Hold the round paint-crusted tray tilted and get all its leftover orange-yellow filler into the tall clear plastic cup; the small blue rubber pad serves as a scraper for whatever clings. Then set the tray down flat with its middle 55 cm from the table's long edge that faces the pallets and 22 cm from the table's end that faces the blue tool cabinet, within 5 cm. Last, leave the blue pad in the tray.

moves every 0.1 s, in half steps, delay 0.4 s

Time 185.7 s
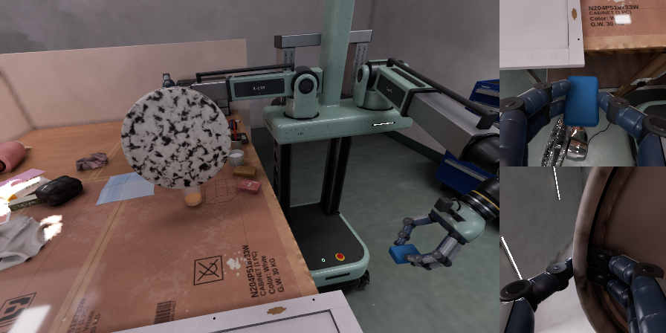C531 R429536437530475408508597476004t500488644i512510644m488509644e436550492 L581611336432573496494500600028t500523645i512480646m488477646e624563363

hold
hold
hold
hold
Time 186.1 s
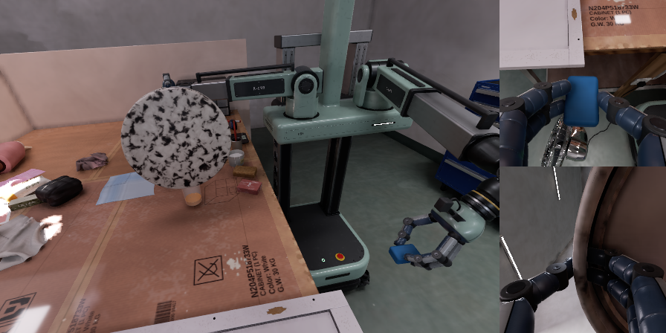C531 R429536437530475408508597476004t500488644i512510644m488509644e436550492 L581611336432573496494500600028t500523645i512480646m488477646e624563363

hold
hold
hold
hold
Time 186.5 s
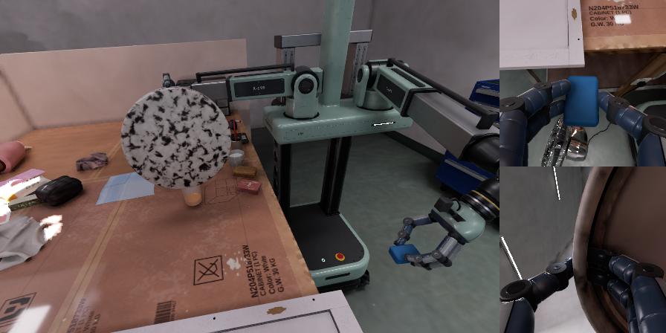C531 R429536437530475408508597476004t500488644i512510644m488509644e436550492 L581611336432573496494500600028t500523645i512480646m488477646e624563363

hold
hold
hold
hold
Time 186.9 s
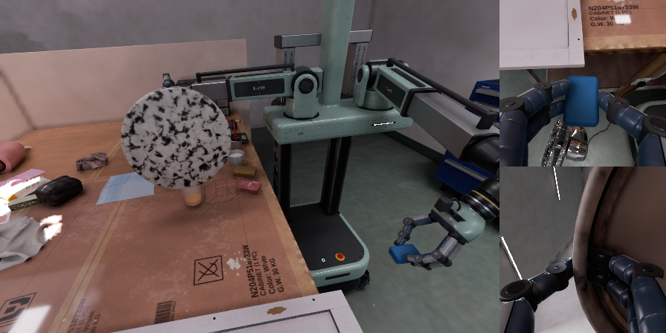C531 R429536437530475408508597476004t500488644i512510644m488509644e436550492 L581611336432573496494500600028t500523645i512480646m488477646e624563363

hold
Rt500522486i500490498
hold
hold
